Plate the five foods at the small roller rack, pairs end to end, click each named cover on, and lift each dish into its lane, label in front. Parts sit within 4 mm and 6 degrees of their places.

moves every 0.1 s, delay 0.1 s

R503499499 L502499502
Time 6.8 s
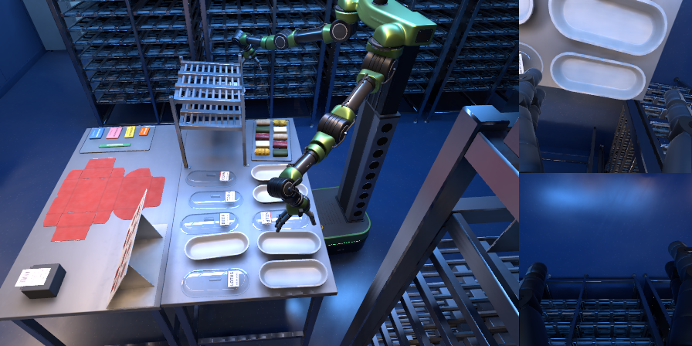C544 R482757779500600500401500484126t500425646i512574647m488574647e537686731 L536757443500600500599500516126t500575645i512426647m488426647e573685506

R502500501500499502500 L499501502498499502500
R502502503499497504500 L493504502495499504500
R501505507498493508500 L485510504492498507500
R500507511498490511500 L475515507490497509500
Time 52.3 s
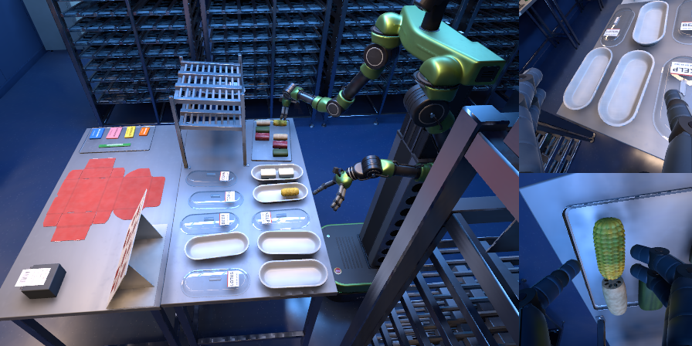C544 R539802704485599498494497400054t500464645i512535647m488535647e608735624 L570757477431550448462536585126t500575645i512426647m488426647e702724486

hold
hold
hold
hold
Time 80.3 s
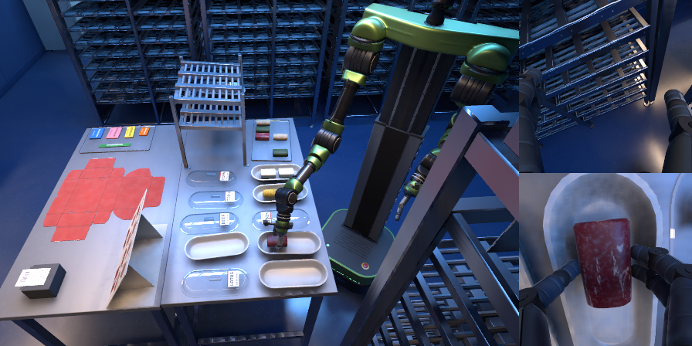C544 R521812461486599501499499600051t500466645i512534647m488533647e579729542 L661757453495551414410535526126t500575645i512426647m488426647e738724560

hold
hold
hold
R500500501
R500502501
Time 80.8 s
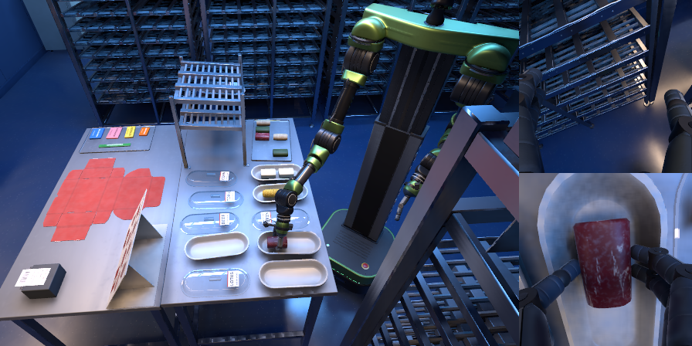C544 R521813461486599501499499600051t500466645i512534647m488533647e579729542 L661757453495551414410534526126t500575645i512426647m488426647e738724560

hold
R501502501t500506499i500494499m500494499
Rt500502500i500498500m500498500
Rt500499500i500501500m500501500
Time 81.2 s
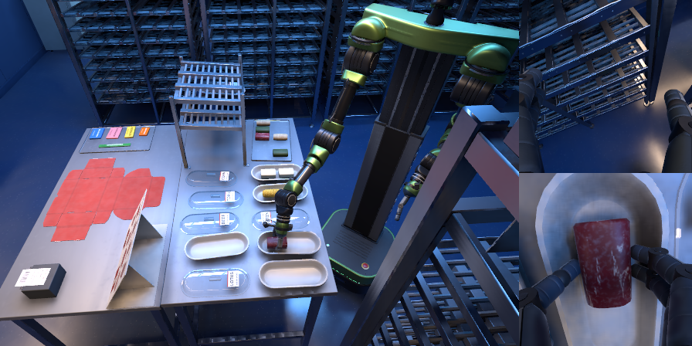C544 R521814461486599501499499600052t500465645i512534647m488534647e578729542 L661757453495551414410534526126t500575645i512426647m488426647e738724560

Rt500498500i500502500m500502500
Rt500498500i500503500m500503500
Ri500502500m500502500
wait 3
Rt500499500
hold
hold
R500499501
hold
hold
R501490501501500500500
R501479502t500497500i500503500m500503500
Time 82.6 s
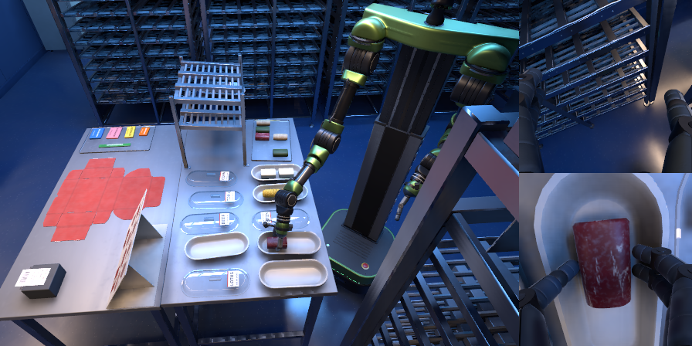C544 R521813461486599501499499600057t500462645i512536647m488536647e579729542 L661757453495551414410534526126t500575645i512426647m488426647e738724560

R500464507
R499455515t500497500i500503500
R497461533
R497474552m500501500
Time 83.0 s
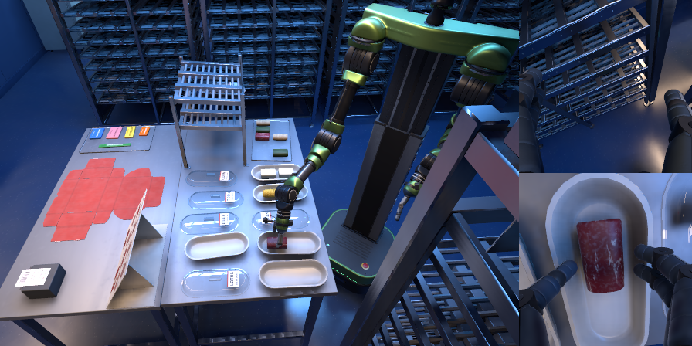C544 R521803463486599502499498600062t500460645i512539647m488539647e582733548 L661757453495551414410534526126t500575645i512426647m488426647e738724560

R496488566500501500500
R496495571
R496498573
R496498573501501500500
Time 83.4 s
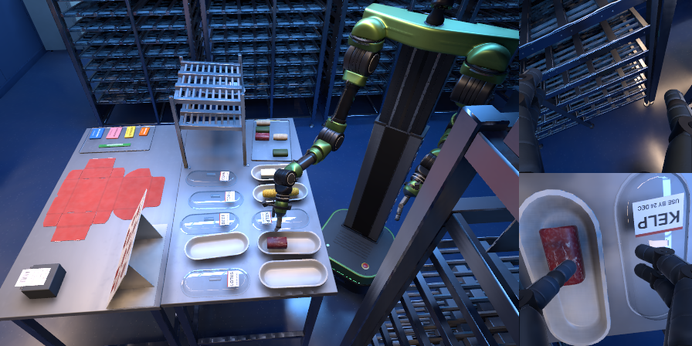C544 R519798483486599501500499600063t500459645i512539647m488539647e589739563 L661757453495551414410534526126t500575645i512426647m488426647e738724560

R496499572
R497499572501501500500
R497499572
R497499573501501500500
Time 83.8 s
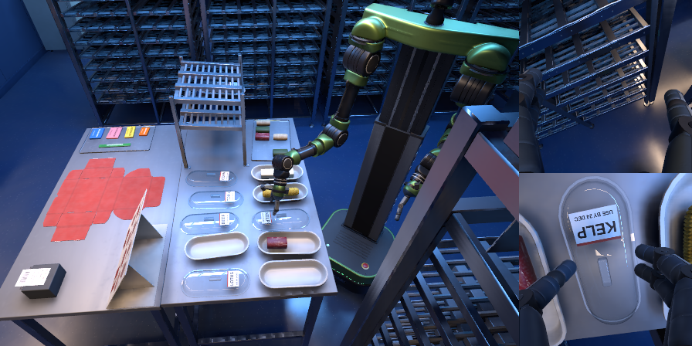C544 R518798510486599502501499600063t500459645i512539647m488539647e598743574 L661757453495551414410534526126t500575645i512426647m488426647e738724560

R497500573501501500500
R497500572
R497500572501501500500
R497500572
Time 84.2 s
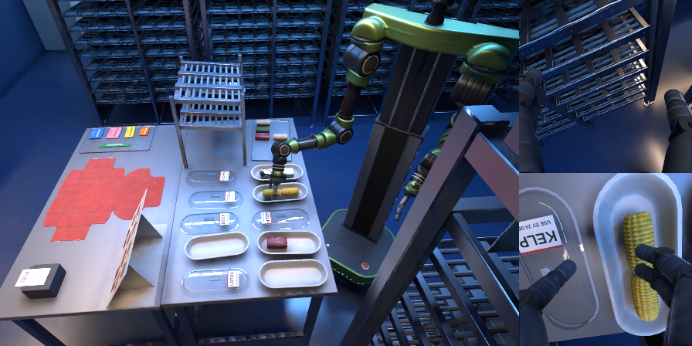C544 R517798530486599502501498600063t500459645i512539647m488539647e605744581 L661757453495551414410534526126t500575645i512426647m488426647e738724560

R497500572501502500500
R497501572
R496501571
R496501572501501500500
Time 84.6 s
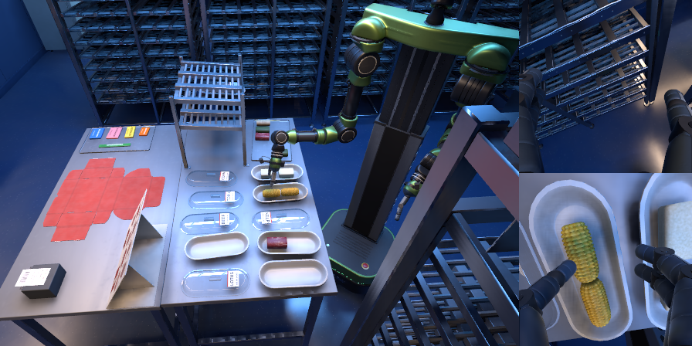C544 R516798554486599502503498600063t500459645i512539647m488539647e610744582 L661757453495551414410534526126t500575645i512426647m488426647e738724560

R495501572
R495501572501501500500
R494501572
R494501572501501500500
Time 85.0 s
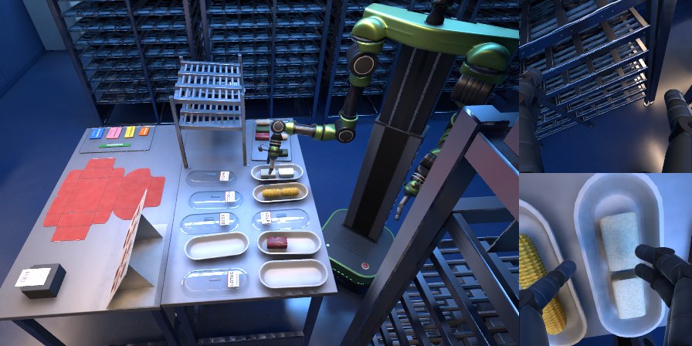C544 R514798577486599502504499600063t500459645i512539647m488539647e608744583 L661757453495551414410534526126t500575645i512426647m488426647e738724560

R493501572
R493501572501502500500
R492501572
R491501572
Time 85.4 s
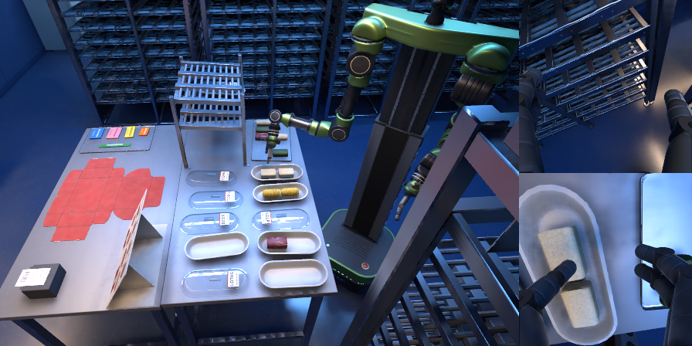C544 R512799600485599502505499600063t500459645i512539647m488539647e600743586 L661757453495551414410534526126t500575645i512426647m488426647e738724560

R490501572501501499500
R490500572
R489500571501501499500
R489500571501501500500
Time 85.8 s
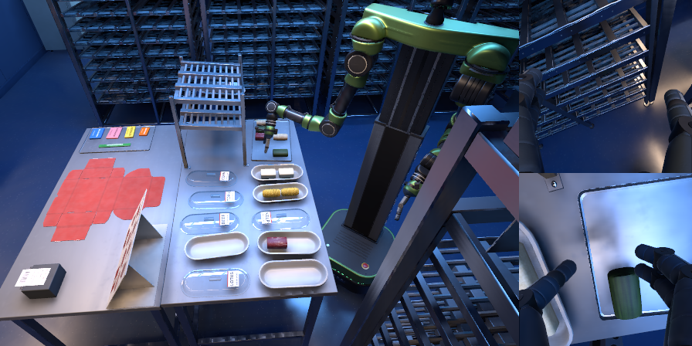C544 R509800624486599502506499600063t500459645i512539647m488539647e589740596 L661757453495551414410534526126t500575645i512426647m488426647e738724560

R488500571
R487500570501501500500
R486499568
R487499563501501500500
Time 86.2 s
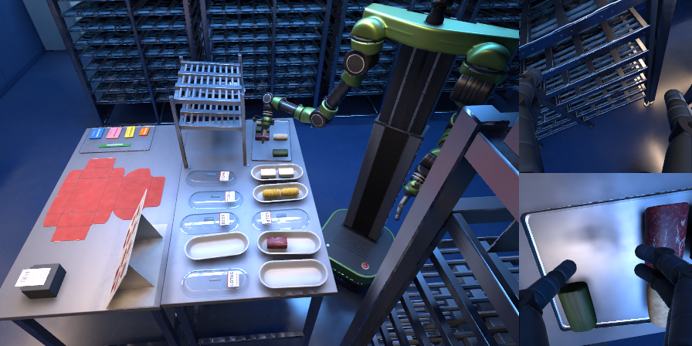C544 R504800650486599503507498600063t500459645i512539647m488539647e578734610 L661757453495551414410535526126t500575645i512426647m488426647e738724560

R489498552
R492498538500501500500
R496498522
hold
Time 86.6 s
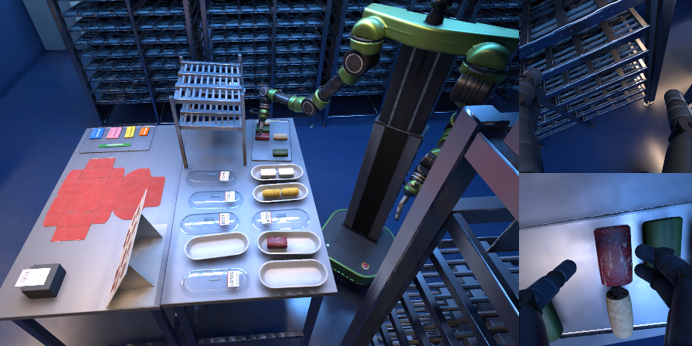C544 R501800664486599503508499600063t500459645i512539647m488539647e570726621 L661757453495550414410535526126t500575645i512426647m488426647e738724560

hold
hold
hold
hold
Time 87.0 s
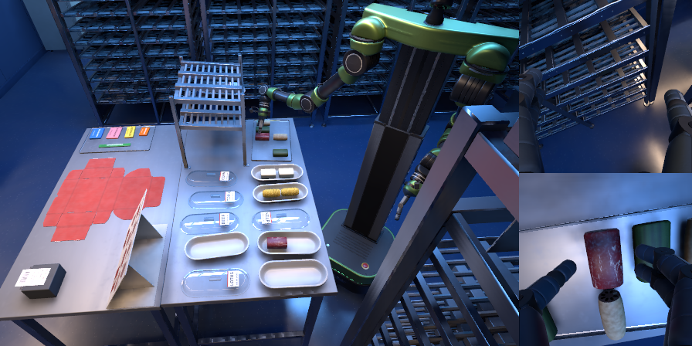C544 R501800665486599503508498600063t500459645i512539647m488539647e570725622 L661757453495551414410535526126t500575645i512426647m488426647e738724560

hold
R500499499
R500499498
hold
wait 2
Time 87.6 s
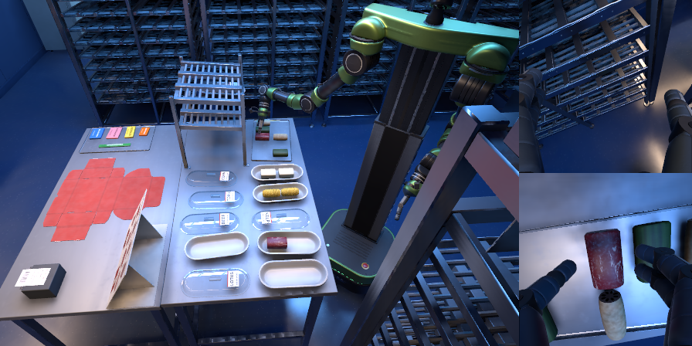C544 R500800665486599503508498600063t500459645i512539647m488539647e570725622 L661757453495550414410535526126t500575645i512426647m488426647e738724560

hold
R505507498500499500500
R510515498
R513527497500498500500
R512534498
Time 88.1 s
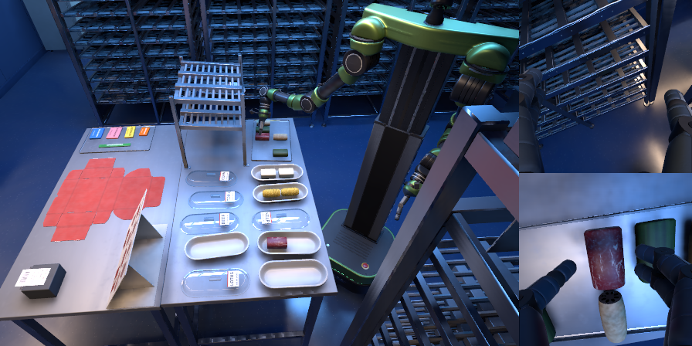C544 R503806664486599503506498600063t500459645i512539647m488539647e570726622 L661757453495550414410535526126t500575645i512426647m488426647e738724560

R508534498501498500500
R504528499
R502517499
R501508499
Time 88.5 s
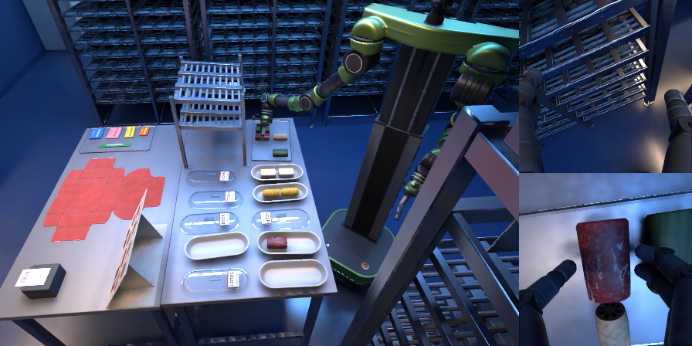C544 R504814664486599503505498600063t500459645i512539647m488539647e569723624 L661757453495550414410535526126t500575645i512426647m488426647e738724560

hold
Rt500504500i500496500m500496500
Rt500512500i500488500m500488500
Rt500512500i500488500
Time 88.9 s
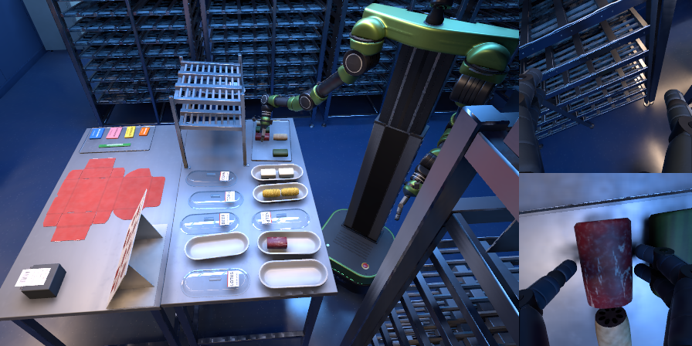C544 R505815664486599503505497600052t500465646i512534647m488534647e568723624 L661757453495550414410535526126t500575645i512426647m488426647e738724560

Rt500512500i500488500m500492500
Rt500502499i500499499m500498499
Rt500506499i500497499m500496499
Rt500509497i500494498m500493498
hold
Rt500510498i500492499m500492499
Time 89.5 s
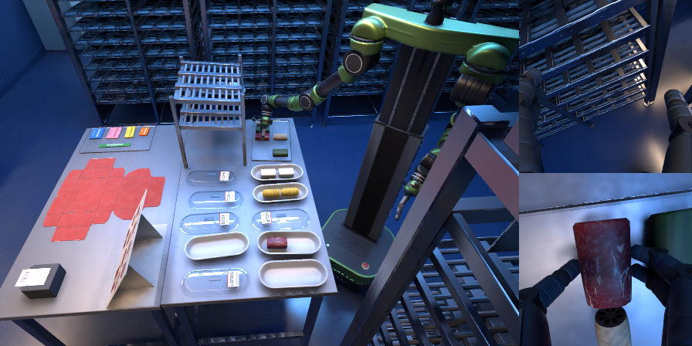C544 R505815664486599503505497600051t500466645i512534647m488534647e568723624 L661757453495550414410535526126t500575645i512426647m488426647e738724560

hold
hold
R501489500
R501478499
R501460499
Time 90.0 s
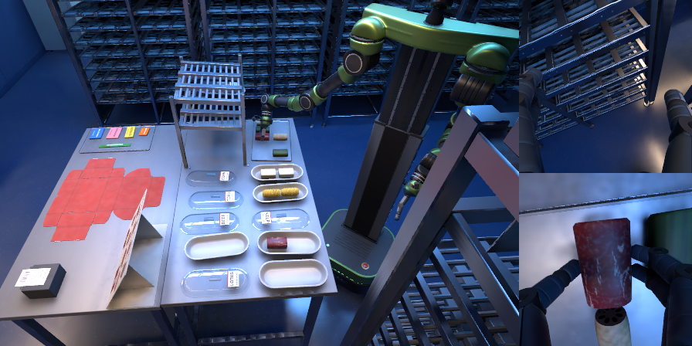C544 R505811664486599503505498600051t500466645i512534647m488534647e570724623 L661757453495550414410535526126t500575645i512426647m488426647e738724560

R502448494499500501500
R505451477
R509463457
R512479439
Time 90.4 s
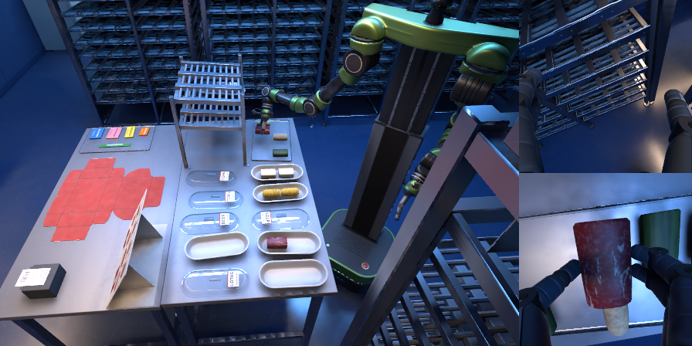C544 R505798659485599503505498600051t500466645i512534647m488534647e576731615 L661757453495550414410535526126t500575645i512426647m488426647e738724560

R514489431
R514495427500499499500
R514497427
R513498427
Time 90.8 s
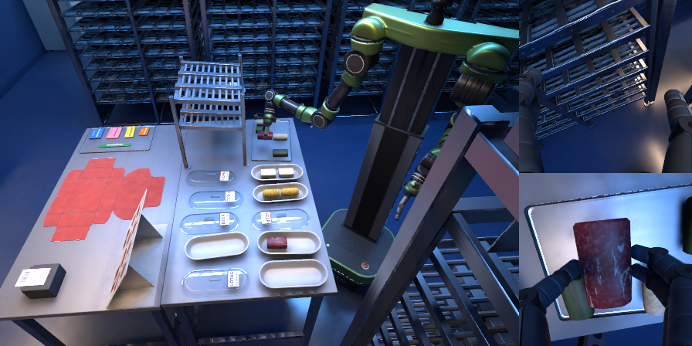C544 R510795633486599503505497600051t500466645i512534647m488534647e587739600 L661757453495551414410535526126t500575645i512426647m488426647e738724560

R513499427499499500500
R513499427
R513499427
R512498427
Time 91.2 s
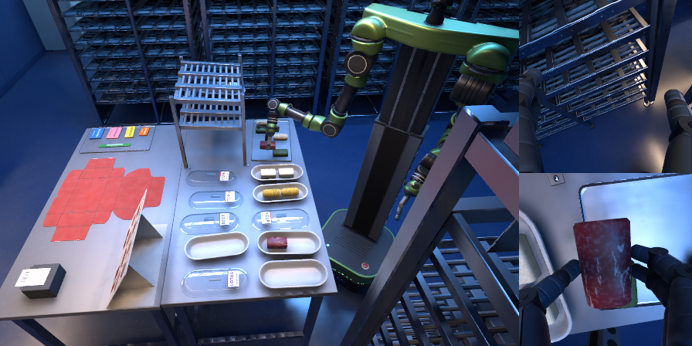C544 R513795612487599503504498600051t500466645i512534647m488534647e598743588 L661757453495550414410535526126t500575645i512426647m488426647e738724560

R512498427499499501500
R511499428
R511499428
R511499428
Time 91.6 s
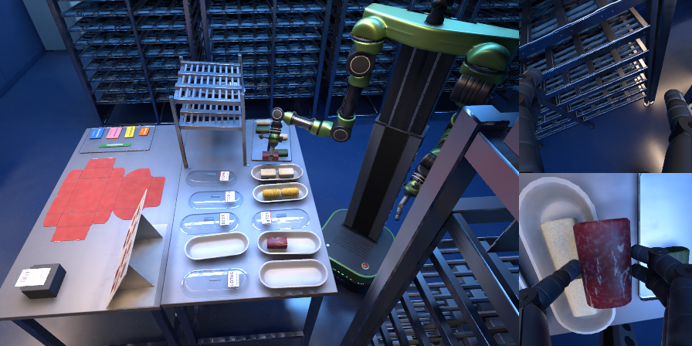C544 R516795588486599503503498600051t500466645i512534647m488534647e608744583 L661757453495551414410535526126t500575645i512426647m488426647e738724560

R511499427499499500500
R511500427
R511500427
R511500427
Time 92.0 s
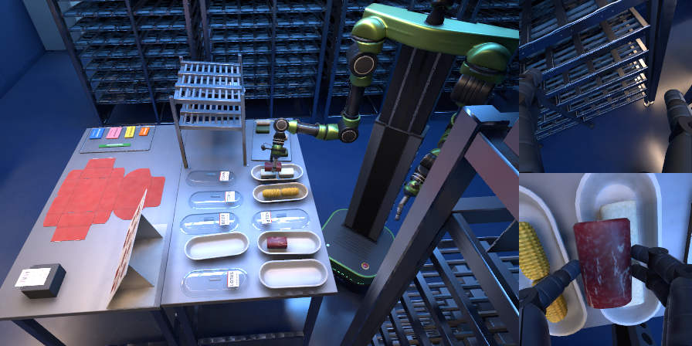C544 R520795565486599503503497600051t500466645i512534647m488534647e614744582 L661757453495551414410535526126t500575645i512426647m488426647e738724560

R510500427
R510500427499499500500
R510500428
R510500427
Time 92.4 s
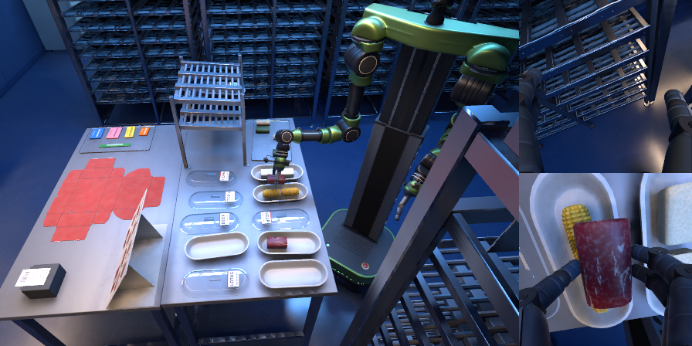C544 R523796541486599503502497600051t500466645i512534647m488534647e613744583 L661757453495551414410535526126t500575645i512426647m488426647e738724560

R510500427499499500500
R510500427
R510500427
R511500427499499501500
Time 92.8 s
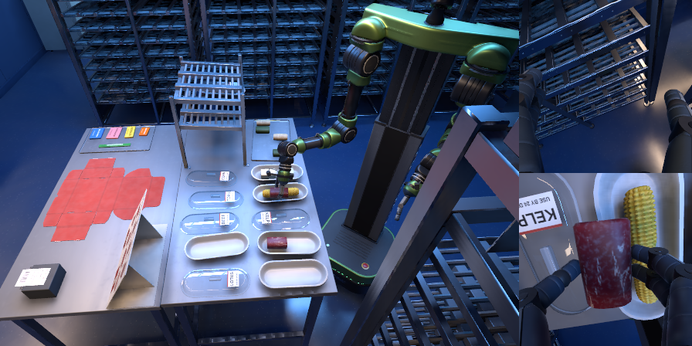C544 R526796514486599503501497600051t500466645i512534647m488534647e606744580 L661757453495551414410535526126t500575645i512426647m488426647e738724560

R511500427
R511500427
R512500427499499500500
R513500427
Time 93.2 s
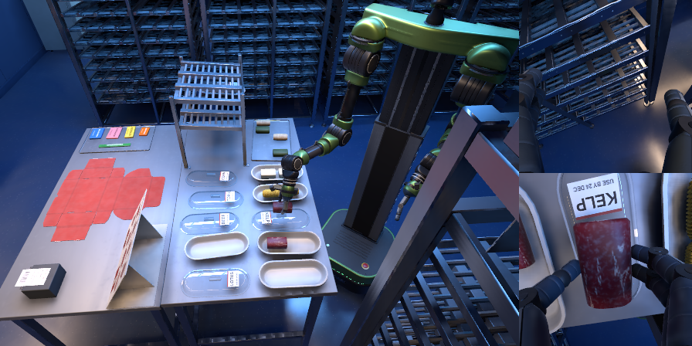C544 R530797491486599503500497600051t500466645i512534647m488534647e598742571 L661757453495551414410535526126t500575645i512426647m488426647e738724560

R513500428
R513500430
R513499435499499500500
R511499447
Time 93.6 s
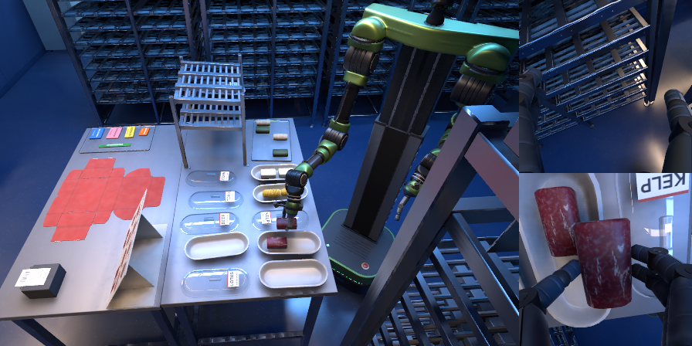C544 R533797468486599503500497600051t500466645i512534647m488534647e591738557 L661757453495551414410535526126t500575645i512426647m488426647e738724560

R509499461
R506499477
hold
hold
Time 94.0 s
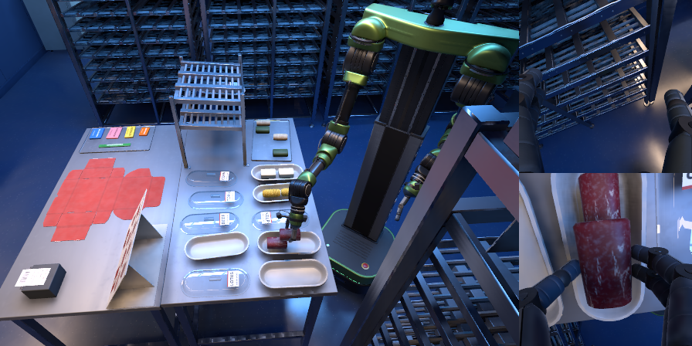C544 R535797460486599502499498600051t500466645i512534647m488534647e589735549 L661757453495551414410534526126t500575645i512426647m488426647e738724560

R500498500
hold
hold
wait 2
R501498502
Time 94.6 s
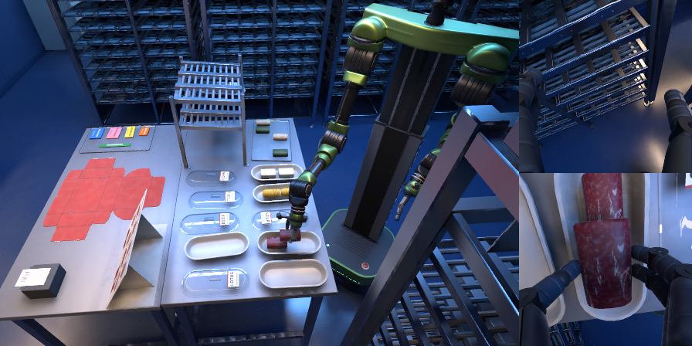C544 R535797460486599502499498600051t500466645i512534647m488534647e589735549 L661757453495551414410534526126t500575645i512426647m488426647e738724560

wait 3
R500499501
hold
hold
R507501502
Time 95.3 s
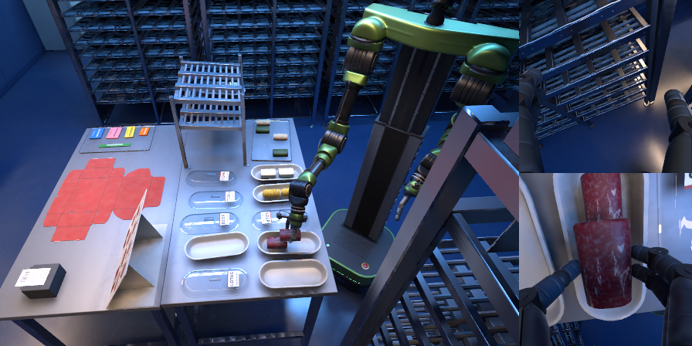C544 R535797460486599502499498600051t500466645i512534647m488534647e589735550 L661757453495551414410534526126t500575645i512426647m488426647e738724560

R515505502
R527512503
R533518504501500500500
R529527503
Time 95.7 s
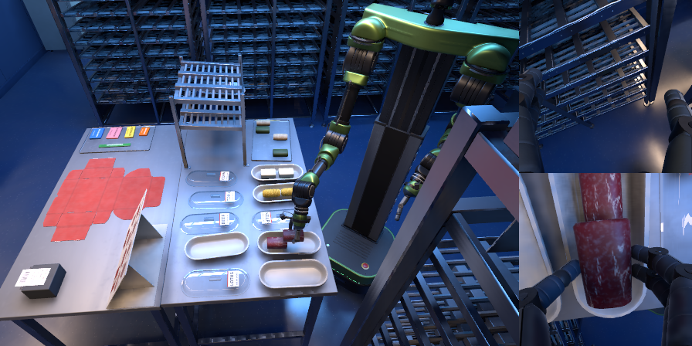C544 R542801461486599502499498600051t500466645i512534647m488534647e592737552 L661757453495551414410534526126t500575645i512426647m488426647e738724560

R519533502
R509532502
R503526501
R501516501
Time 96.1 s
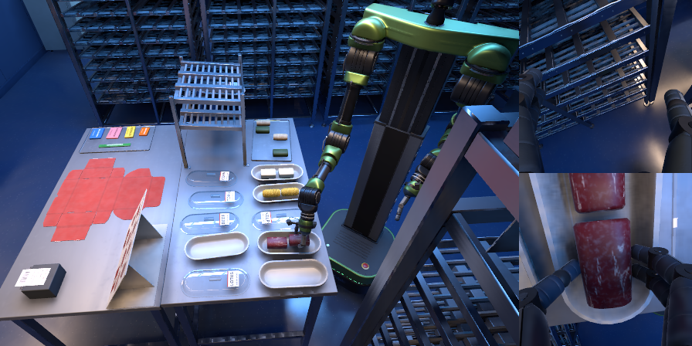C544 R546811461486599503499497600051t500466645i512534647m488534647e593737552 L661757453495551414410534526126t500575645i512426647m488426647e738724560

hold
hold
hold
hold
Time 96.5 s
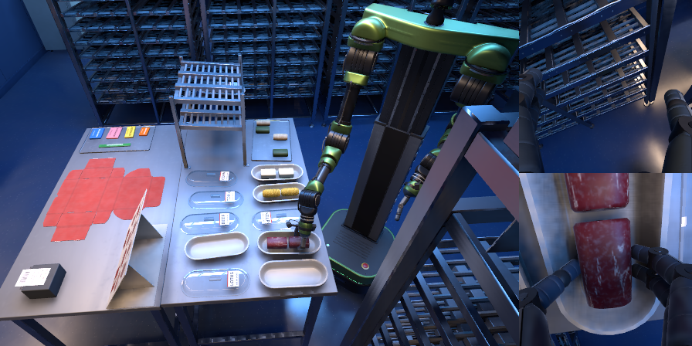C544 R546813461486599503499497600051t500466645i512534647m488534647e593737551 L661757453495551414410534526126t500575645i512426647m488426647e738724560

hold
R501500501499500499500
R501501501
R501502501
R500502501t500506500i500494499m500493499
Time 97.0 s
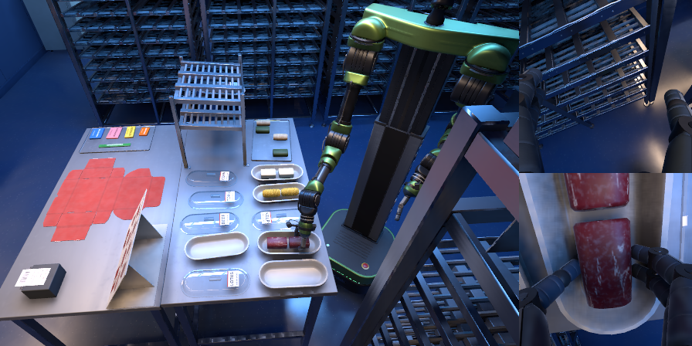C544 R547814461487599502499498600051t500466645i512534647m488534647e593737552 L661757453495551414410534526126t500575645i512426647m488426647e738724560

Rt500502500i500498500m500498500
Rt500499500i500501500m500501500
Rt500498499i500503500m500503500
Ri500503500m500503500
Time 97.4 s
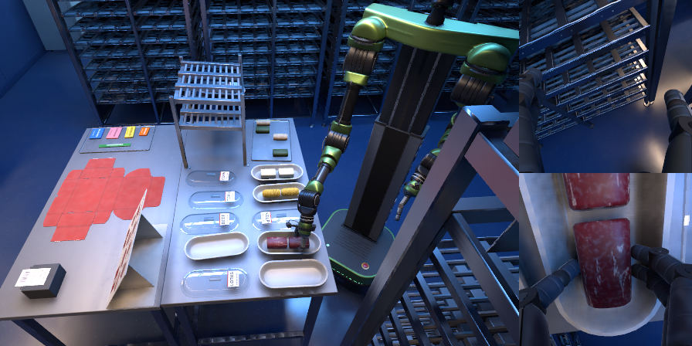C544 R546814461487599502499498600056t500464645i512536647m488536647e593737551 L661757453495551414410534526126t500575645i512426647m488426647e738724560

Rt500499500
Rt500499500
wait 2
R501491501
R500481502
R498467506500498500500
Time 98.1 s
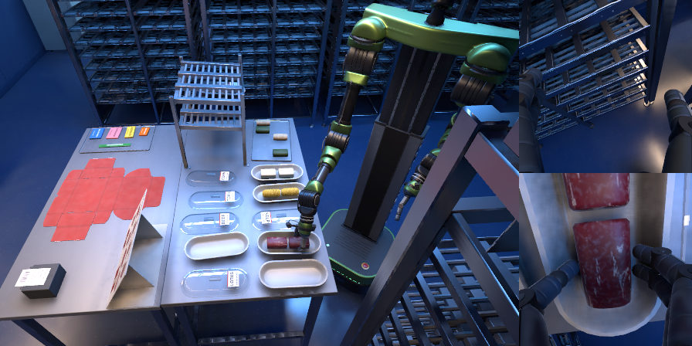C544 R547812461487599502499498600057t500463645i512537647m488537647e594737552 L661757453495551414410534526126t500575645i512426647m488426647e738724560

R494459512500496501500t500499501
R485463526500491501500
R476475540500486500500m500500499
R469488550500483500500
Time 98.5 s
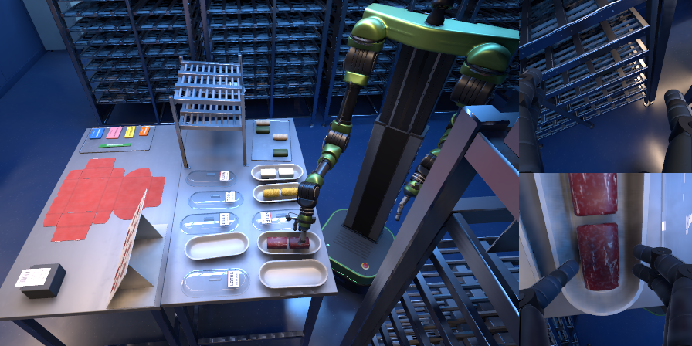C544 R544801466486599501493498600058t500462646i512537647m488537647e594739558 L661757453495551414410534526126t500575645i512426647m488426647e738724560

R466496555500481500500
R465500556500481500500
R465501557500481500500
R465501557500481500500
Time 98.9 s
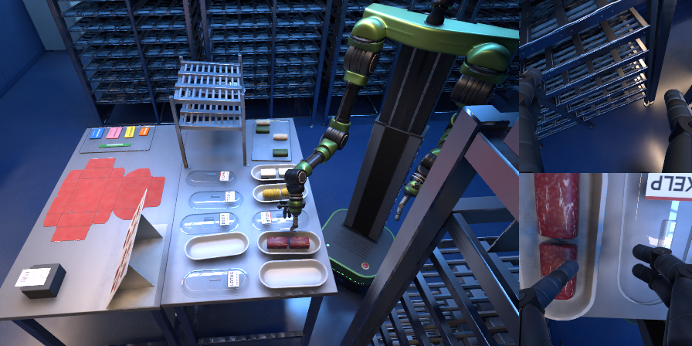C544 R531800485486599497470498595058t500462646i512537647m488537646e594741566 L661757453495551414410534526126t500575645i512426647m488426647e738724560

R465502557500480500500
R466501554500481501500
R469501550500483501500
R475501540500486500500
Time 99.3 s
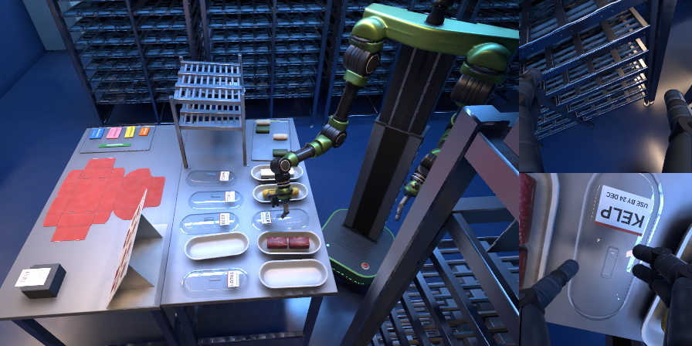C544 R521801501487599494452499588058t500462646i512537647m488537646e591741570 L661757453495551414410534526126t500575645i512426647m488426647e738724560

R482500530501490500500
R490500518501494500500
hold
hold
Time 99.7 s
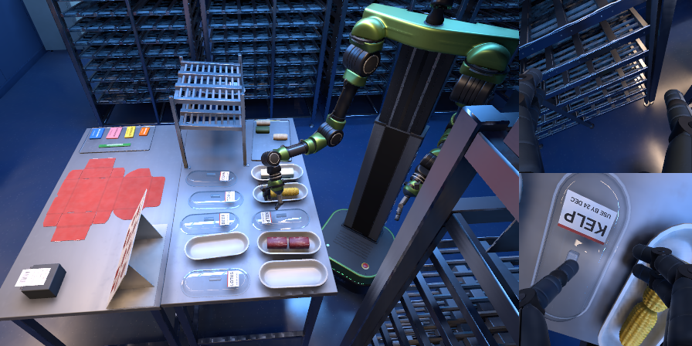C544 R515801511487599493443499582058t500462646i512537647m488537646e588740570 L661757453495551414410535526126t500575645i512426647m488426647e738724560

R500499501
hold
hold
B498499497
B493495488
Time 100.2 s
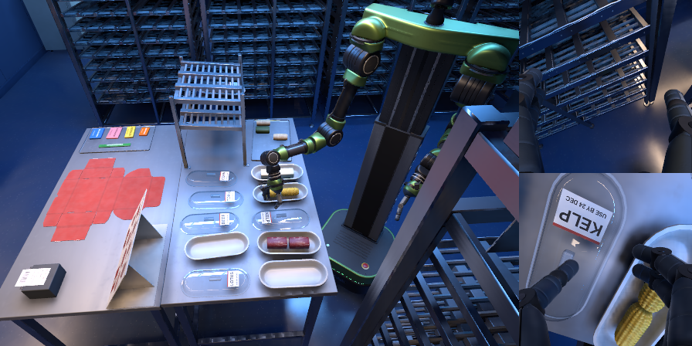C544 R515801512487599494443498582058t500462646i512537647m488537646e588740571 L661757453494551414410534526126t500575645i512426647m488426647e738724560

B486490475
B478486462
B471482450
B465479440
